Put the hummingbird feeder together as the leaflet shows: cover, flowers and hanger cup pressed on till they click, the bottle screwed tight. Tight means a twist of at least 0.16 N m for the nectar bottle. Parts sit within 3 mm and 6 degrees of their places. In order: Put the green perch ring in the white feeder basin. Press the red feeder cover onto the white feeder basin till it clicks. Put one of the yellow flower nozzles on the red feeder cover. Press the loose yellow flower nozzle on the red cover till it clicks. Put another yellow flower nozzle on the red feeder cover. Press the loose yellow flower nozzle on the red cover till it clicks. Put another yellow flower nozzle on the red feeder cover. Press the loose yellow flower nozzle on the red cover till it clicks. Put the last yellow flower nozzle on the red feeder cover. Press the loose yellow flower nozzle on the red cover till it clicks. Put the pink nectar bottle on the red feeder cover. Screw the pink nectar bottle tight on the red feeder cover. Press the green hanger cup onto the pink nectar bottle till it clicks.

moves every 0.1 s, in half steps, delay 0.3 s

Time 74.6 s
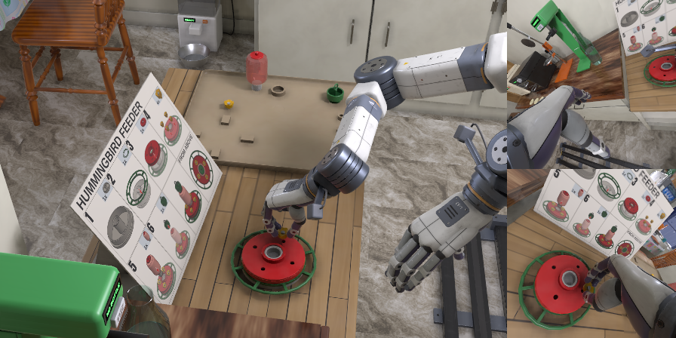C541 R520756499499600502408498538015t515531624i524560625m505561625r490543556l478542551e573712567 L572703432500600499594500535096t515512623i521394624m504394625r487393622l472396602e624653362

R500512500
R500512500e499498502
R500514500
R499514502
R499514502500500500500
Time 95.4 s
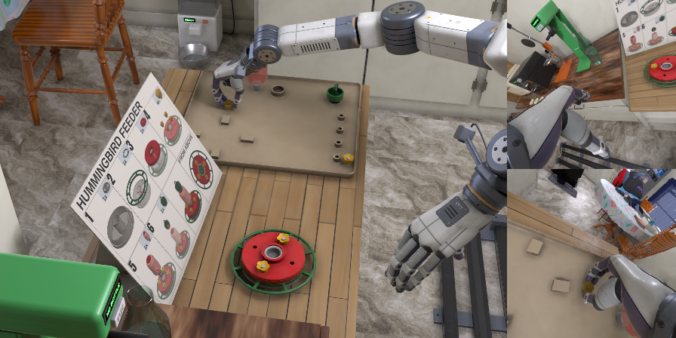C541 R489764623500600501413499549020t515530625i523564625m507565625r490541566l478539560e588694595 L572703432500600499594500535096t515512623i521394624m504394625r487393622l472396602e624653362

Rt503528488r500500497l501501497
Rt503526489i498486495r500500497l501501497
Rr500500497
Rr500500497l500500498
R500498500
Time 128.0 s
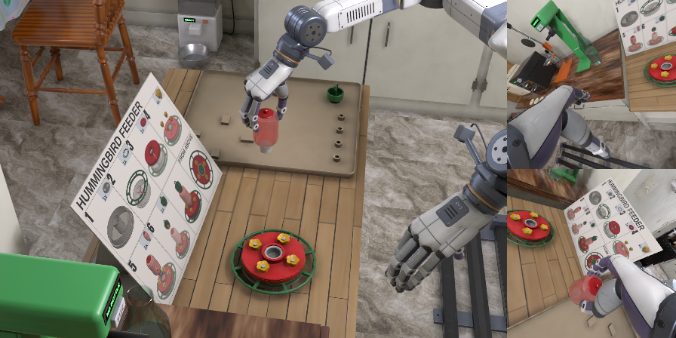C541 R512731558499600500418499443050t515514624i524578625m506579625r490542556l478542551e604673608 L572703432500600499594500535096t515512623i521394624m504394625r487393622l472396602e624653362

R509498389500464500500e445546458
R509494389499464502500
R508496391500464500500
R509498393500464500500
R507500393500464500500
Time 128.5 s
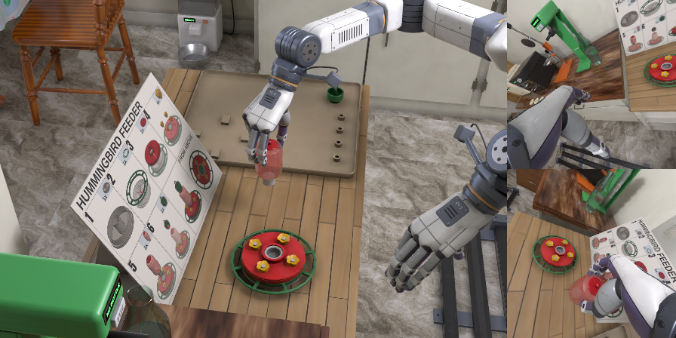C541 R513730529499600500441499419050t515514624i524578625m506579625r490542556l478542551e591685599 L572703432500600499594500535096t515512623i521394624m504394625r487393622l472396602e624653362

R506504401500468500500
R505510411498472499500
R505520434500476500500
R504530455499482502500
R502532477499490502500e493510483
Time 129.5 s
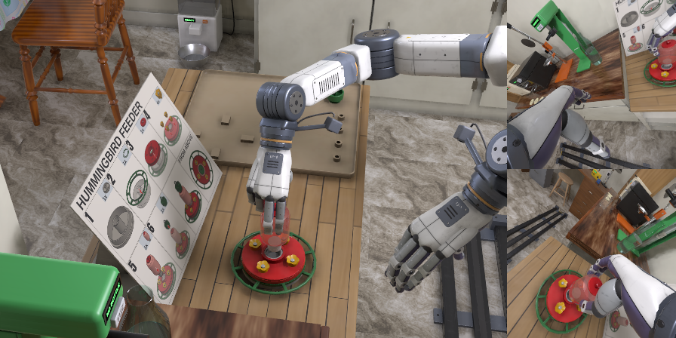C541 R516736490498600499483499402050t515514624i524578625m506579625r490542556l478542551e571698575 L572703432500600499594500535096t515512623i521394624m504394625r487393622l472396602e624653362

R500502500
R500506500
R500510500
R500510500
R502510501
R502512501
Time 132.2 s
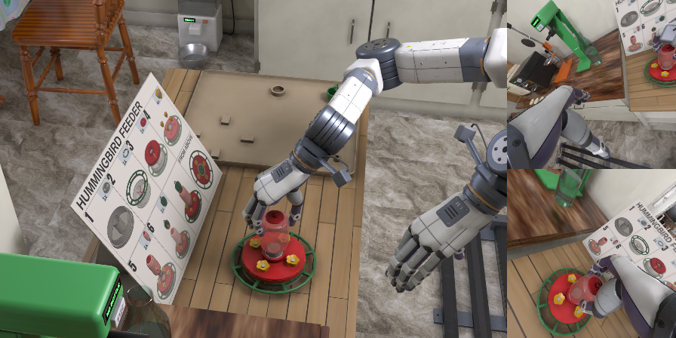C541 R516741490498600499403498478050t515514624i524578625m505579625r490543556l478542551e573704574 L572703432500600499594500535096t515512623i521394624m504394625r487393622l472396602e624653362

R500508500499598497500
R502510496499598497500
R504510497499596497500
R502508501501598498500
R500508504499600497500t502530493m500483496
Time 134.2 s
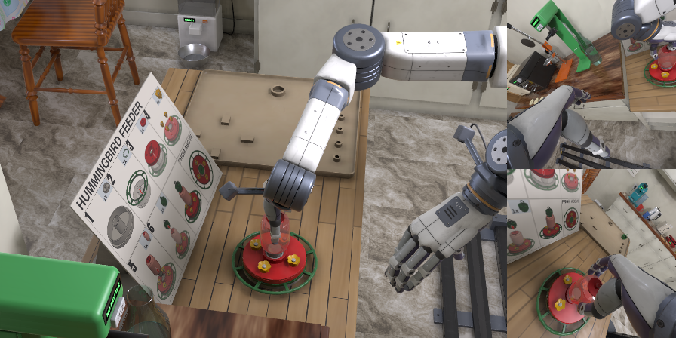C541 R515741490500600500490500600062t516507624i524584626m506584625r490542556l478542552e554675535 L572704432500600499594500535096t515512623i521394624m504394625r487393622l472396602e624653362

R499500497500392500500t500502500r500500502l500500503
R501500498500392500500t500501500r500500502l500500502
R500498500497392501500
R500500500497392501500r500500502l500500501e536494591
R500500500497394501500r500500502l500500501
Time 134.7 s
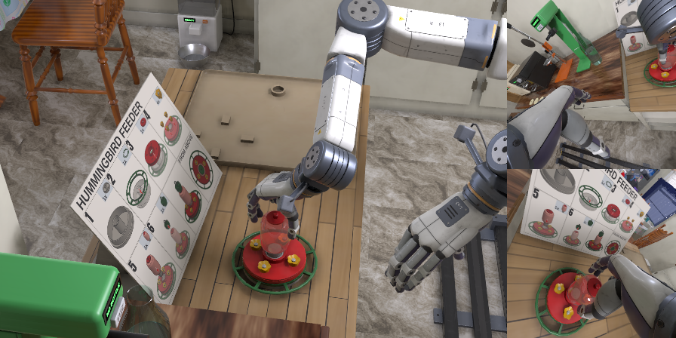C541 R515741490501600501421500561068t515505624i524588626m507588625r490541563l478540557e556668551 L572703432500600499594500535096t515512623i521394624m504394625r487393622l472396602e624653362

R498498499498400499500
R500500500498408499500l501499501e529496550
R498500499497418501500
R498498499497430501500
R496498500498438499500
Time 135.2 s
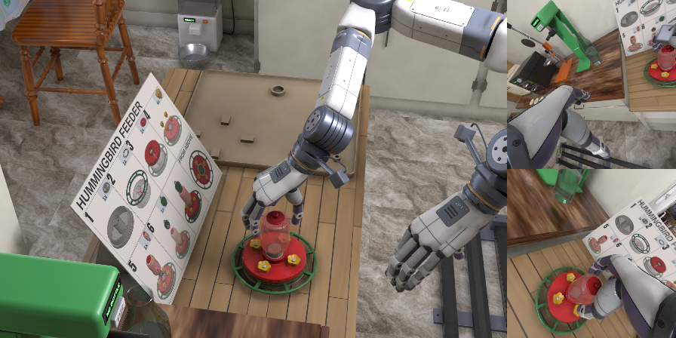C541 R516741490500600501405501470068t515505624i524588626m507588625r490540566l478540559e565667572 L572703433500600499594500535096t515512623i521394624m504394625r487393622l472396602e624653362

R497500501498440499500
R498500499498440499500
R498500499499440502500e495538497
R498500499499438502500e496552494
R500502500500430500500e491566482
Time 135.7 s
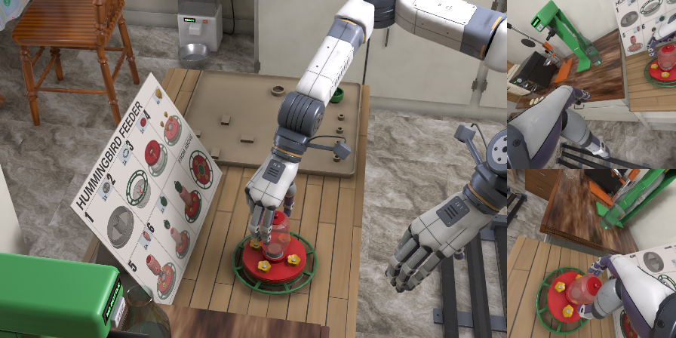C541 R515741490500600500447500415068t515505624i524588626m507588625r490540566l479539560e568666577 L572703432500600499594500535096t515512623i521394624m504394625r487393622l472396602e624653362

R502500501500414500500
R502500501500400500500
R500500500498392499500
R501500498498396499500
R501500498500412500500
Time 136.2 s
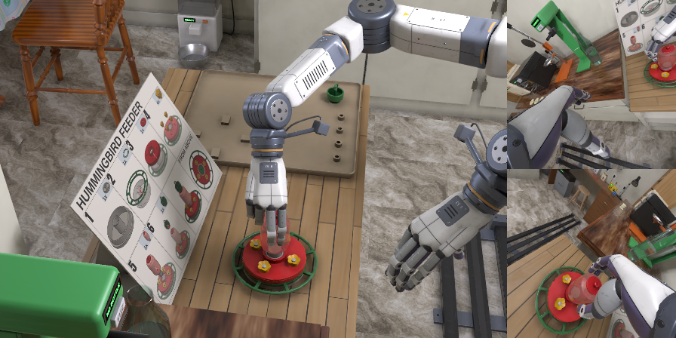C541 R515741490500600500510500401068t515505624i524588626m507588625r490540566l479539560e566679573 L572703433500600499594500535096t515512623i521394624m504394625r487393622l472396602e624653362

R502500501502432501500
R501500503504452502500
R499500502502470501500e490490466
R497500501502486501500
hold
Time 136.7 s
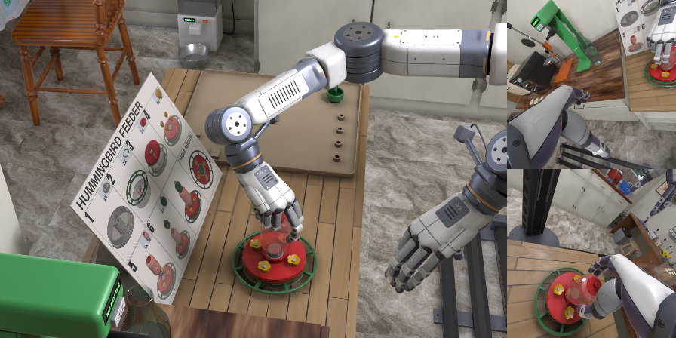C541 R515741490501600498577498436068t515505624i524588626m507588625r490540566l479539560e557683553 L572703432500600499594500535096t515512623i521394624m504394625r487393622l472396602e624653362

R500500500
hold
hold
Rt500510500i500491500m500491500
Rt500512500i500489500m500488500
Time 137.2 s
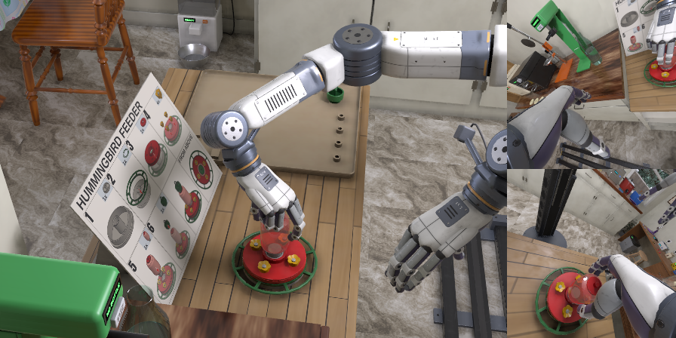C541 R515741490501600499583499444068t515505624i524588626m507588625r490540566l479539560e556682548 L572703432500600499594500535096t515512623i521394624m504394625r487393622l472396602e624653362

Rt500512500i500489500m500488500
Rt500504500i499500500m500499500
R500502500t501516498i499496499m500495498r500500497l500500498
R500506500t502528495i499490498m499490497
R500508500t502529494i499488498m499488497l501500497
R500510500t502531493i499484498m500484497r500500497
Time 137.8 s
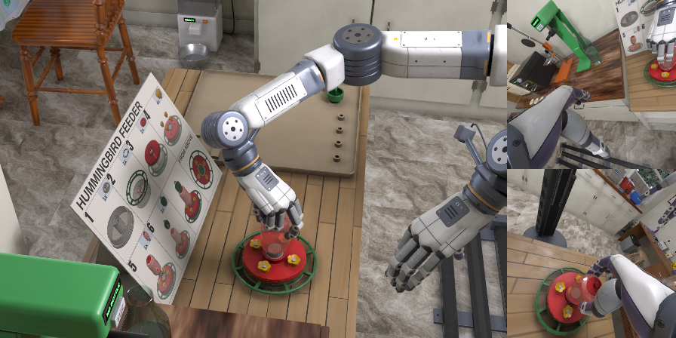C541 R515741490500600499583499444053t515512625i524580626m507580625r490540566l479539560e556682548 L572703432500600499594500535096t515512623i521394624m504394625r487393622l472396602e624653362

Rl501501497
Rr499500497
R500508500500510500500i498485498r499500497l500500498
R500510500500534500500t502530494i498486498m499486497l500500498
R500510500501560498500t502528494i498487498r500501497l500500498
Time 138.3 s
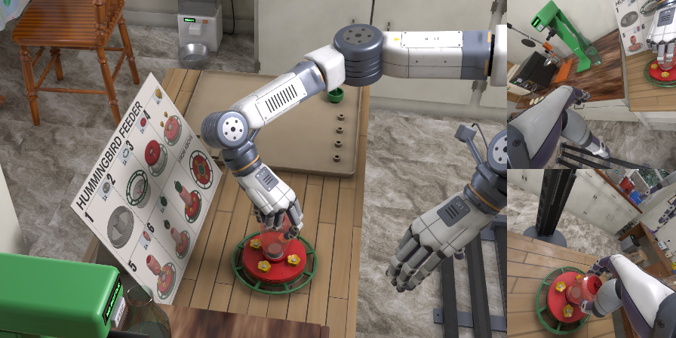C541 R515741490500600499583499444050t515514624i525579625m506579625r491540561l480540555e556682548 L572703432500600499594500535096t515512623i521394624m504394625r487393622l472396602e624653362

R500510500501582498500t502527494m500487497l500501498
R498508499501594498500i498488498
R498508499500598500500t502526495m500488497r500501499l500501499
R497510501500598500500r500501499l500501499
R497510501500598500500
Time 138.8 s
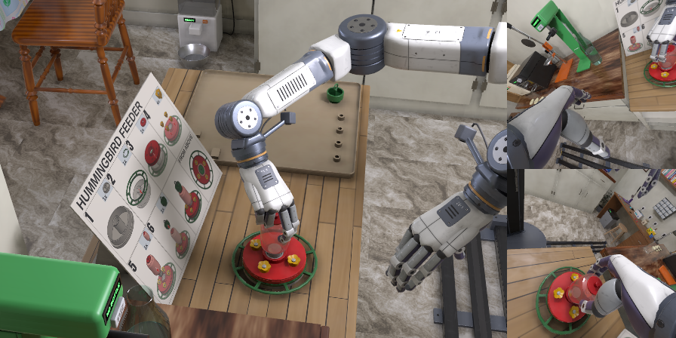C541 R515741490500600500555500417050t515514624i524579625m506579625r490541558l479540552e560683559 L572703433500600499594500535096t515512623i521394624m504394625r487393622l472396602e624653362

R497510501501598498500r500501499
R496510503500596500500
R496510503502594501500
R497510501500598500500
R497510501501602498500
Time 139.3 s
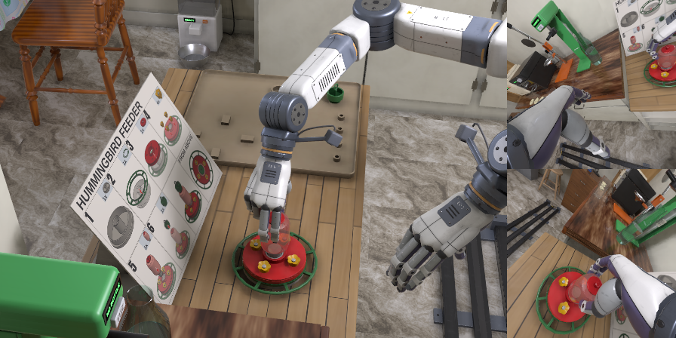C541 R515741490500600501472501404050t516514624i524579625m506579625r490542556l478541551e568680577 L572703432500600499594500535096t515512623i521394624m504394625r487393622l472396602e624653362

R496510503500602500500
R496510503500600500500
R498510504500598500500
R498510504500600500500
R498510504501600498500
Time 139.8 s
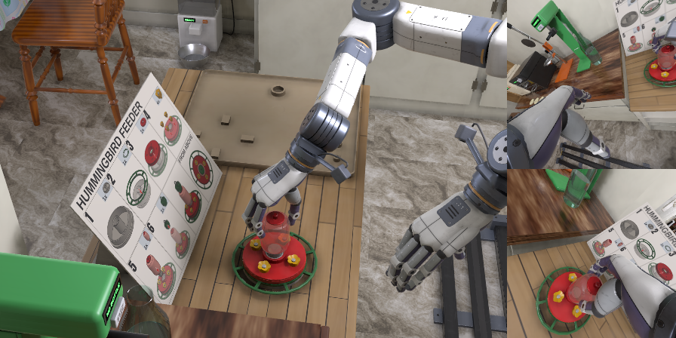C541 R515742490501600499405500469050t515513624i524578625m506579625r490542556l478541551e568679577 L572703432500600499594500535096t515512623i521394624m504394625r487393622l472396602e624653362

R498510504501600498500
R498512504503600499500
R500510504503600499500
R500510504501600498500t501527495r499501500
R501512503501598498500
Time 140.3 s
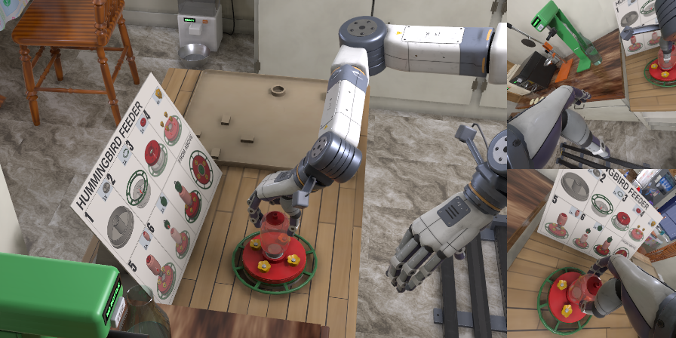C541 R516742490500600498416501553050t515513624i524578625m506578625r490542556l478541551e560685560 L572703432500600499594500535096t515512623i521394624m504394625r487393622l472396602e624653362

R503510504501590498500
R503510504501580498500
R501510503501556498500
hold
R501508503501506498500
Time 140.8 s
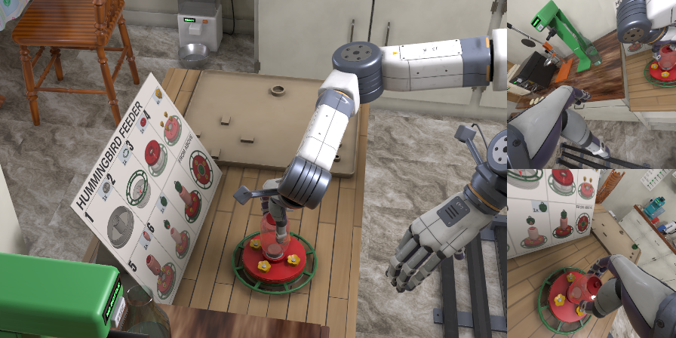C541 R516742490498600498484501599050t515513624i524578625m506578624r490543556l478541551e556688541 L572703432500600499594500535096t515512623i521394624m504394625r487393622l472396602e624653362

hold
Rt502526495m500489498e498490499
R500506504501500498500t501513499i499495500m500495500
R500502504503500495500t500499500i500501500m500500501e498486495
R500502504503498495500t500498500i500502500m500502500e498484495
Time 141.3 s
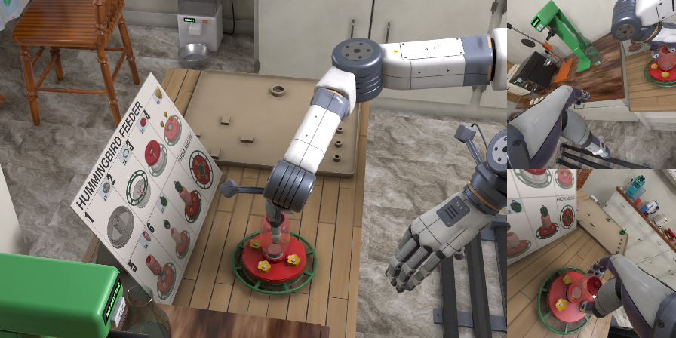C541 R516742490498600499502501600050t514513624i524578625m506578624r490543556l478541551e554683536 L572703432500600499594500535096t515512623i521394624m504394625r487393622l472396602e624653362

R501502503502494496500t500496500i500504500m500504500e499484497
R499502502500478500500t500493500i500508500m500510500r500499502l500499501e498472508
R500500500500456500500m500507500r500497504l500499503e498454517
R500498500500430500500t500497500r500498507l501497504
R498496499500410500500t500501500l501499505e506464552
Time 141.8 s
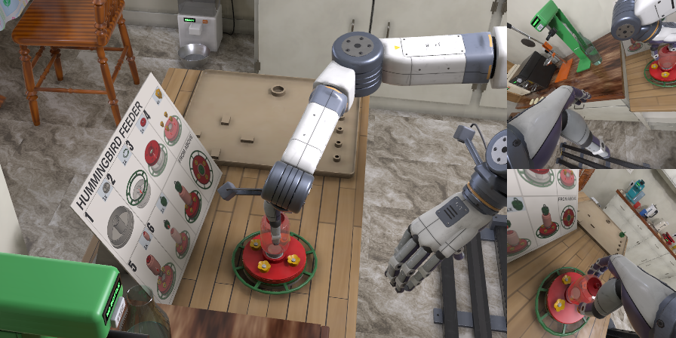C541 R516742490501600501498499600058t515508625i524582625m506582625r490543556l478541551e554679535 L572703432500600499594500535096t515512623i521394624m504394625r487393622l472396602e624653362

R500500500498396499500r500500504
R500500500498392499500l500500502
R500500500498392499500r500500502l500500502
R498500499500392500500
R499500497497392501500r500500502l501500502e534492590
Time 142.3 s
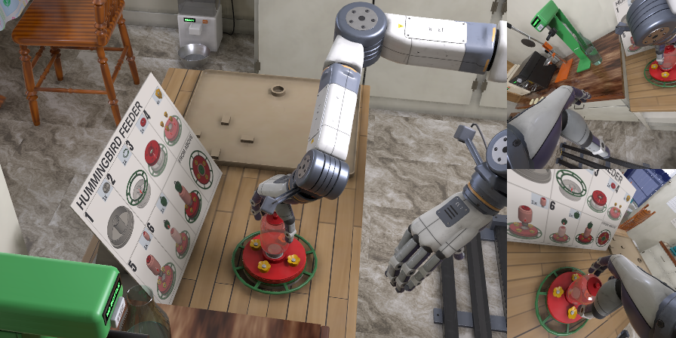C541 R516742491501600501431500572067t515505625i524587625m506588625r490541564l478539557e555670546 L572703432500600499594500535096t515512623i521394624m504394625r487393622l472396602e624653362

R501500498497394501500
R500500500497398501500
R500500500498408499500
R498498499498416499500e524488538
R498500499498426499500
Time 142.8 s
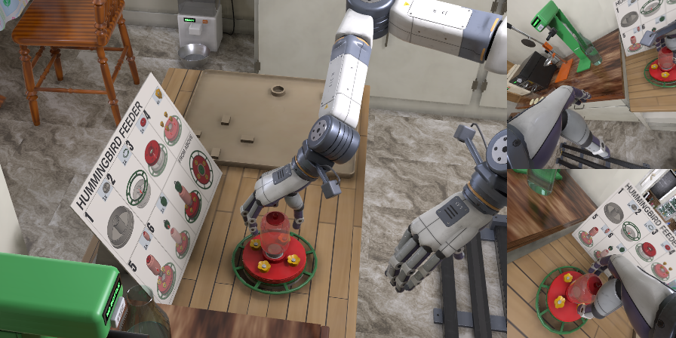C541 R516742490500600502401501483067t515505625i524587625m506588625r490541566l479539559e563667568 L572703432500600499594500535096t515512623i521394624m504394625r487393622l472396602e624653362

R497500501498434499500
R497498501498438499500
R497498501498440499500
R498500499498438499500e496534498
R498500499498436499500e495556496 Le500498500
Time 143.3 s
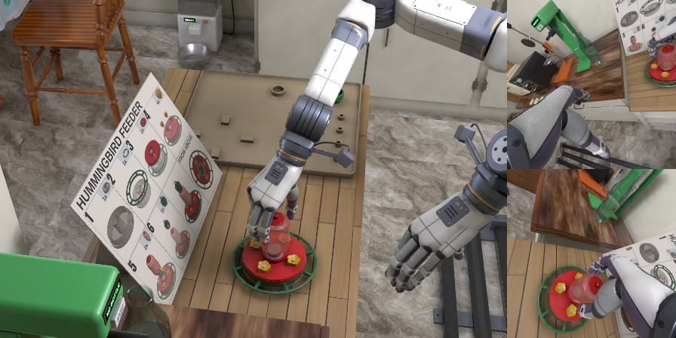C541 R516742490500600501436501423067t515505625i524587625m506588625r490541566l479539560e568666577 L572703432500600499594500535096t515512623i521394624m504394625r487393622l472396602e624653362

R500502500497432501500e493564488
R502502501498418499500e484560468
R502500501500404500500
R503500499500396500500
R501502498500396500500
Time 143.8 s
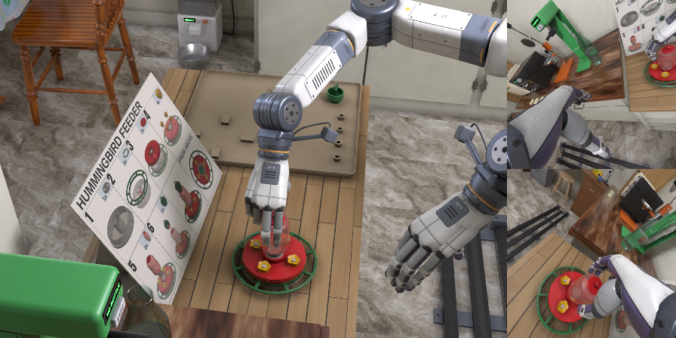C541 R515742490500600500483500402067t515505625i524587625m506588625r490541566l479539560e567676576 L572703432500600499594500535096t515512623i521394624m504394625r487393622l472396602e624653362

R501500498500410500500
R500498500500428500500e476500426
R499498502502450501500
R499498502502466501500
R500498500
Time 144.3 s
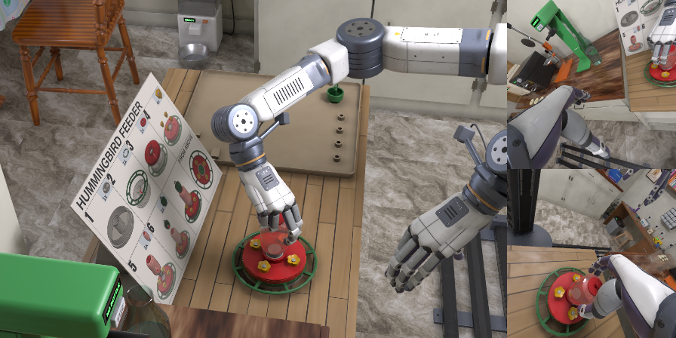C541 R516742490500600499564499423067t515506625i524587625m506588625r490541566l479539560e559684557 L572703432500600499594500535096t515512623i521394624m504394625r487393622l472396602e624653362

R498498499503494499500
hold
R500500500
Rt500506500i500492500m500493500
Rt500511500i500487500m500488500
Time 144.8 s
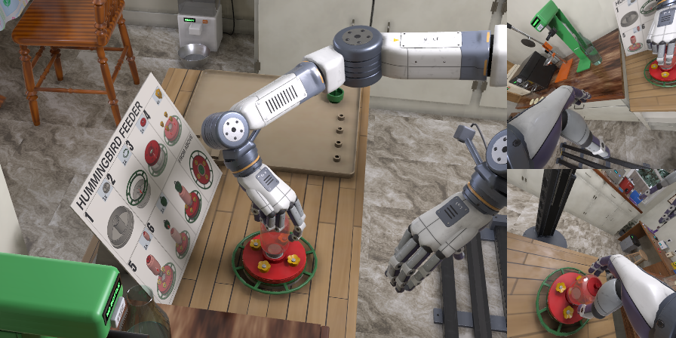C541 R516741490501600500583499444067t515506625i524587625m506588625r490541566l479539560e556683549 L572703432500600499594500535096t515512623i521394624m504394625r487393622l472396602e624653362

Rt500511500m500488500
Rt500498500i500495500m500495500
R500502500t501505500i499497500r500500499
R500506500t501518498i499492499m500493498r500500497l500500498
R499508502t502531495i498487498m500488497
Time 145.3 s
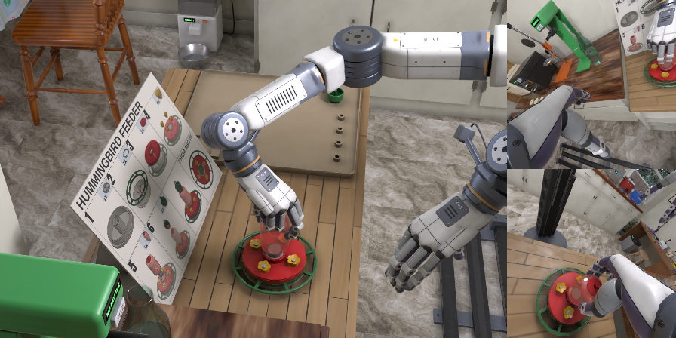C541 R516741490501600500583499444053t515511625i524578625m506579625r490541566l479539560e556683548 L572703432500600499594500535096t515512623i521394624m504394625r487393622l472396602e624653362

R500510500t502531493i498486497m500487496r500500497l501500497
Rt502532493i498484497m500485496r500500497
R500508500500500500500l501501497
R498508499500506500500r500500497
R498510499500528500500t502530494m500486497l500500498
R498510499500556500500t502528495i499486498m500487497r500501497l500500498
R498508499500578500500t501527495l500500498
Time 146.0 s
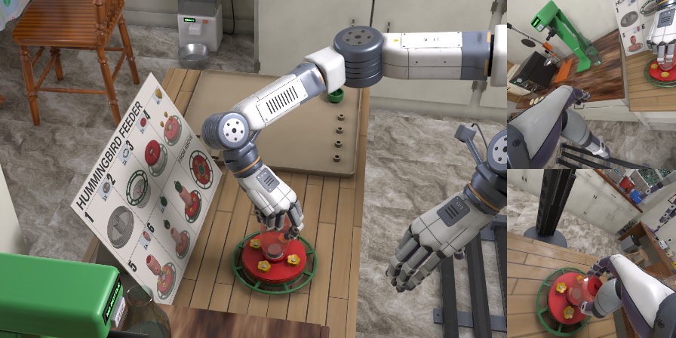C541 R516742490501600500582499443050t515512624i524577625m506577625r490540562l479539556e556683548 L572703432500600499594500535096t515512623i521394624m504394625r487393622l472396602e624653362

R497508501500590500500t501525495i498487498m500488497r500501497l500501498
R497510501502596501500t501525496i498488498
R497510501502598501500t501524496r500501498l500501499
R496508503500598500500l500501499
R496510503500596500500
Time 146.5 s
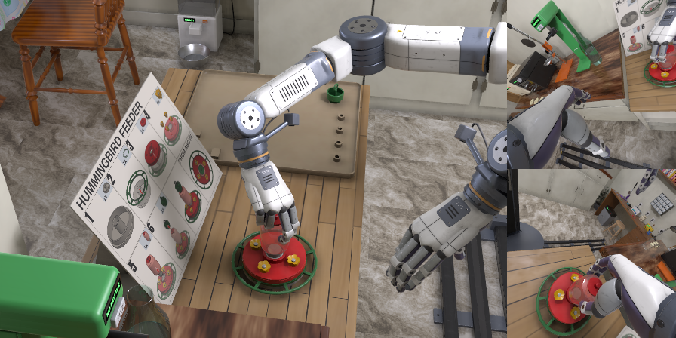C541 R516742490500600500544500410050t515512624i525577625m507578625r490541558l479540552e561684563 L572703433500600499594500535096t515512623i521394624m504394625r487393622l472396602e624653362

R496510503500596500500
R498510504500596500500
R498510504501596498500
R497512505501598498500
R497512505503598499500
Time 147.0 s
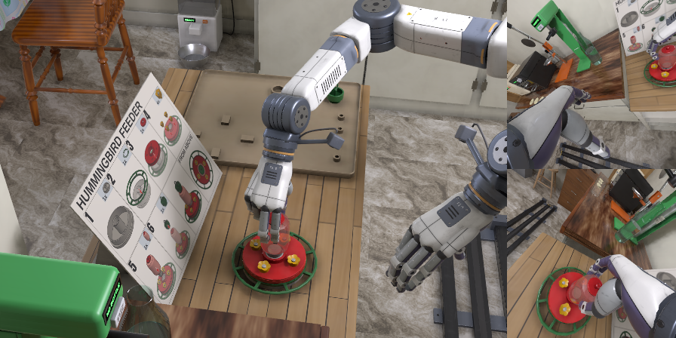C541 R516742490500600500468501405050t515512624i524577625m507578625r490542556l478541551e569680578 L572703432500600499594500535096t515512623i521394624m504394625r487393622l472396602e624653362

R499510506502596501500t502525496r500501500
R499512506502598501500
R499512506501598498500
R500512504501598498500
R502512505503596499500
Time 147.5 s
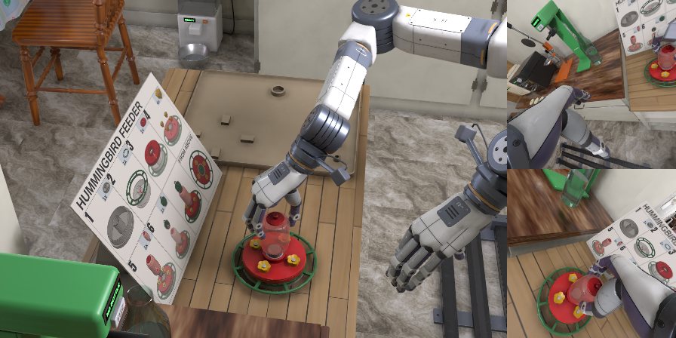C541 R515742490500600499404500471050t515512624i524577625m507578625r490542556l478541551e567682575 L572703432500600499594500535096t515512623i521394624m504394625r487393622l472396602e624653362

R502510505503596499500
R502512505501598498500
R503512504501598498500
R505510504501596498500
R504510502501590498500
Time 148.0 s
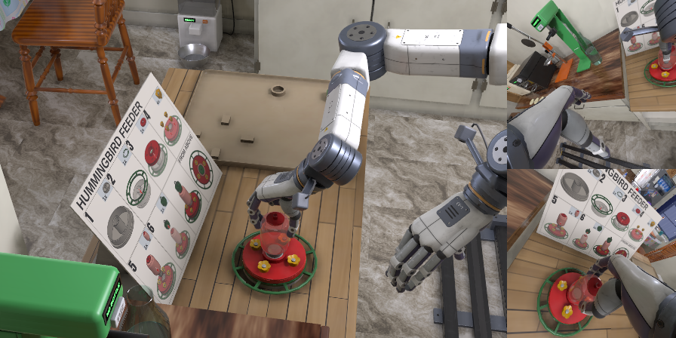C541 R515742490499600498416500554050t515512624i524576625m507578625r490543556l478541551e560688558 L572703432500600499594500535096t515512623i521394624m504394625r487393622l472396602e624653362

R504510502503580499500
R502510501503558499500t501526495i498487498m499488498
R502510501501530498500
R502510501499510497500
hold
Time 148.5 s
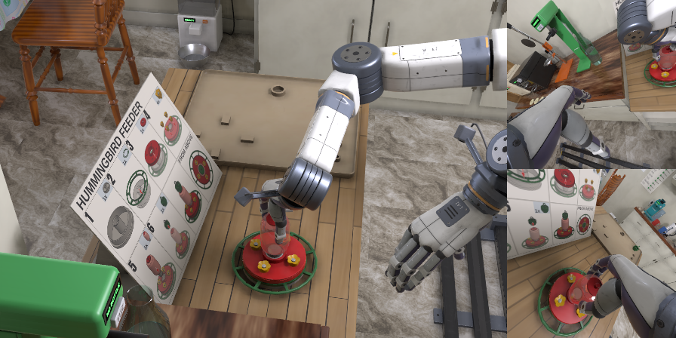C541 R515742490497600500481500598050t515512624i524576625m507577625r490543556l478541551e555687540 L572703432500600499594500535096t515512623i521394624m504394625r487393622l472396602e624653362

hold
R500504500500500496500t501515499i499493499m500493499e496482494
R500498500502500492500t500501500i500499500m500499500e495472491
R500498500501496494500t500498500i500502500m500502500e496480494
R501500498499488497500t500497500i500504500m500504500e498482504
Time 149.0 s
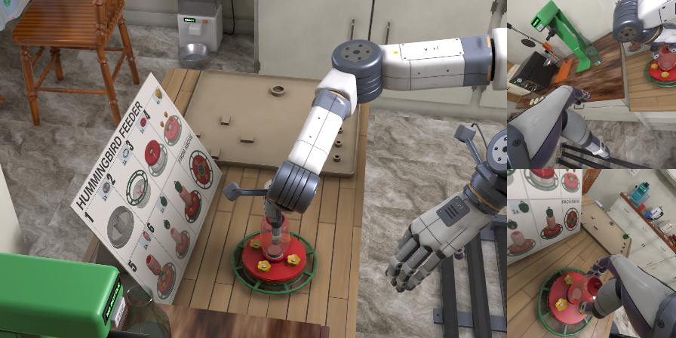C541 R515742490498600500495500600050t515512624i524576625m506577625r490543556l478541551e555685537 L572703432500600499594500535096t515512623i521394624m504394625r487393622l472396602e624653362

R501500498498468499500t500493500i500511500m500509500r500499502l500499501e498462513
R500500500500446500500i500511500m500509500l500499503e499454524
R499498502500422500500t500498500i500506500m500505500r500498506l501497504
R499500502498404499500r500499504l501499505e509474564
R498498499498396499500
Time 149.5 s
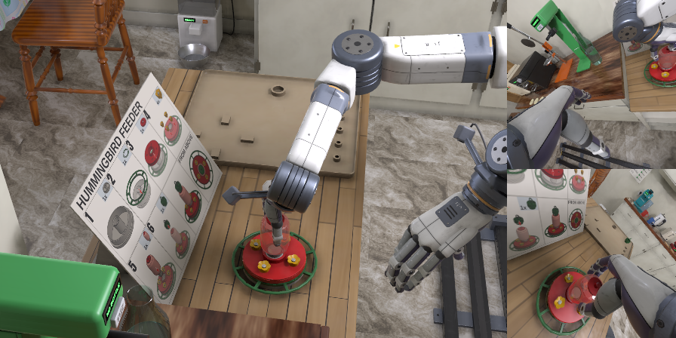C541 R515742490501600500484500599060t515507624i524582625m506583625r490543557l478541551e554677537 L572703432500600499594500535096t515512623i521394624m504394625r487393622l472396602e624652362

R500500500498396499500r500500502l500500502
R501500498497396501500l500500502
R499500497497394501500r500500502
R499500497497394501500r500500502l500500502e537494584 Le500502500
R500500500498396499500r500500502
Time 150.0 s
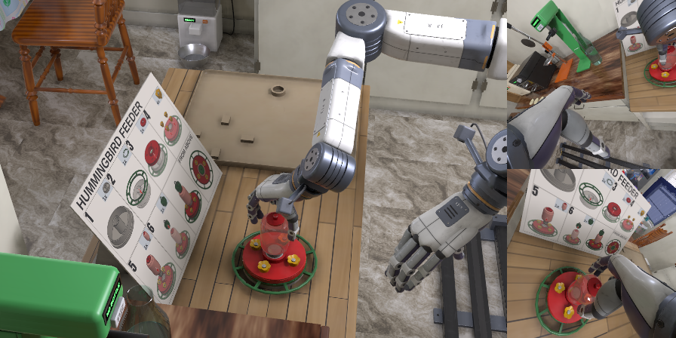C541 R515742490502600501416501554068t515505624i524588625m506588625r490541562l479539557e557670554 L572703432500600499594500535096t515512623i521394624m504394625r487393622l472396602e624652362

R500498500497404501500
R500500500496412500500r500499501e526490543 Le499500502
R498500499496418498500
R497498501498428499500
R497498501498434499500
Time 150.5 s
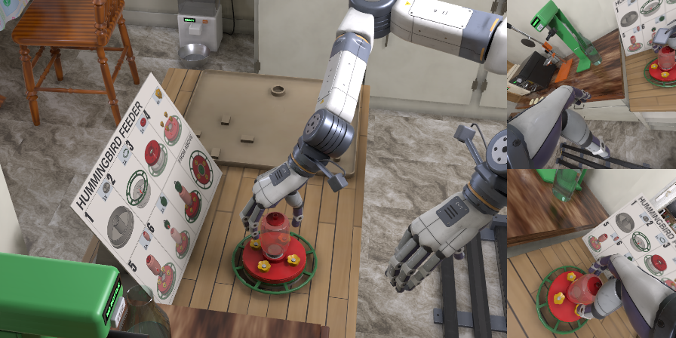C541 R516742490501600502407501464068t515505624i524588625m506588625r490541565l478539559e565669573 L572703433500600499594500535096t515512623i521394624m504394625r487393622l472396602e624653362

R497500501498438499500
R498500499497436501500e496532498
R501500498497434501500e496552494
R500500500498430499500e494564486
R500500500500416500500e485568466
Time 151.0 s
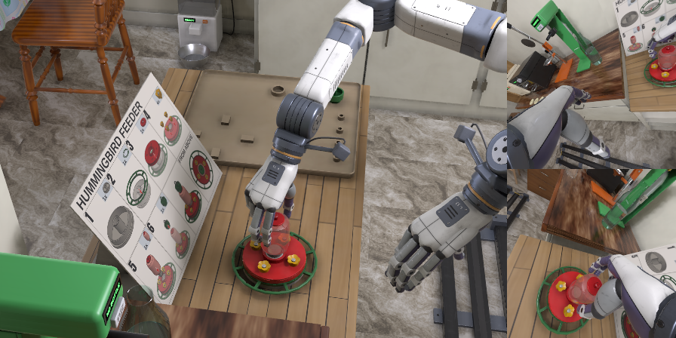C541 R515742490501600501448501415068t515505624i524588625m506588625r490540566l478539559e568668577 L572703432500600499594500535096t515512623i521394624m504394625r487393622l472396602e624653362

R500502500500402500500
R502504501498394499500
R501500498498396499500e462510408
R501500498500412500500
R500498500502428501500
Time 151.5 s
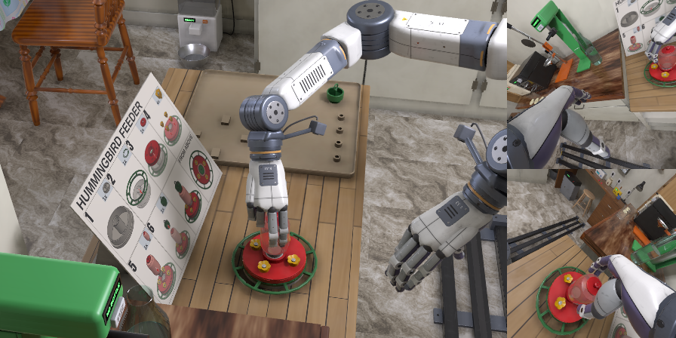C541 R515742490501600500516500401068t515505624i524588625m506588625r490540566l478539559e564683570 L572703433500600499594500535096t515512623i521394624m504394625r487393622l472396602e624653362

R501498503502448501500
R499498502502466501500
R499500502502482501500
hold
hold
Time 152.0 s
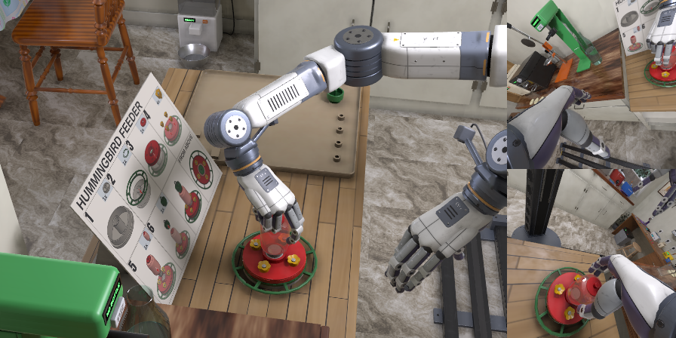C541 R516742490501600499578498437068t515505624i524588625m506588625r490540566l478539559e557685551 L572703432500600499594500535096t515512623i521394624m504394625r487393622l472396602e624653362

hold
Rt500512500i499488500m500488500
hold
Rt500511500i500489500m500489500
Rt499500500i500500499m500500499
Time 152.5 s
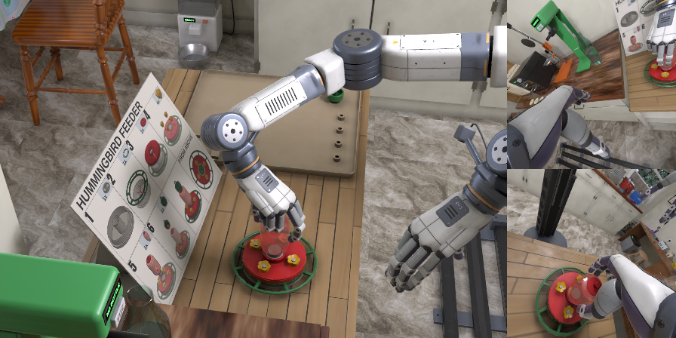C541 R515742490501600499583499444067t515506624i524588625m506587625r490540566l478539559e556684548 L572703432500600499594500535096t515512623i521394624m504394625r487393622l472396602e624653362

R500502500t500512499i499496500m500495499r500500499l501500499
R500506500t501524496i499490498m500490497r500500497l501500497
R500508500t502532493i499486498m500486496
R500510500t502530494i499486498r500500497l501500497
Rt503532493i498484497m500484496r500500497l501501498
Rl501501498
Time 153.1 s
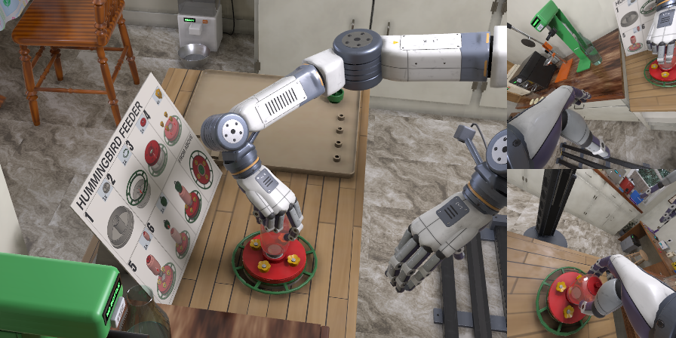C541 R515742490501600500583499444051t515513624i524579625m506578625r490540564l479539557e556684548 L572703432500600499594500535096t515512623i521394624m504394625r487393622l472396602e624653362

R500508500500514500500t503531493r500500497l500500498
R500510500500538500500
R500510500501564498500t502529494i499486498m499486497r500501497l500500498
R500508500501584498500
R497508501500596500500t502528494i499487498m500487497r499501498
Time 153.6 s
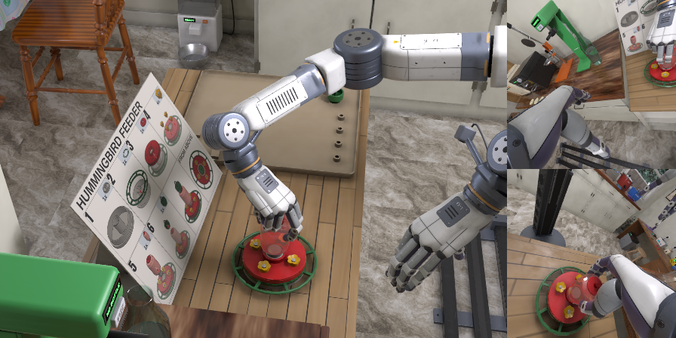C541 R515742490500600500579499438050t516513624i524578625m506578625r491540560l479540554e557685549 L572703432500600499594500535096t515512623i521394624m504394625r487393622l472396602e624653362

R497510501502598501500t501527495r499501499l500501499
R497510501502598501500m500488497
R499508502500596500500
R499510502500596500500t501526496i498488499r500501499l500501499
R499510502501596498500m500488498
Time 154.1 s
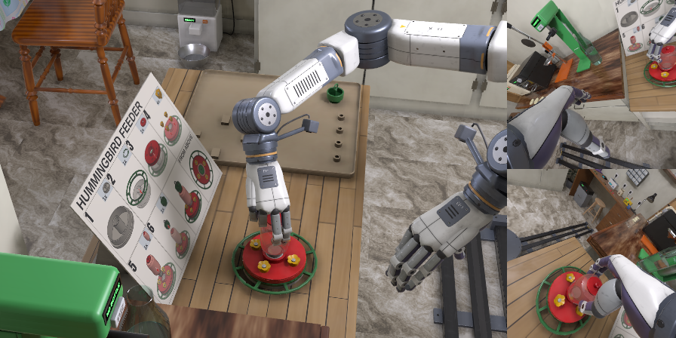C541 R515743490500600501512501401050t516512624i525578625m506578625r490541557l479540552e564685568 L572703433500600499594500535096t515512623i521394624m504394625r487393622l472396602e624653362

R499510502501596498500r500502499
R499510502501596498500t502527495
R498510504502596501500
R498510504502598501500
R498512504500598500500
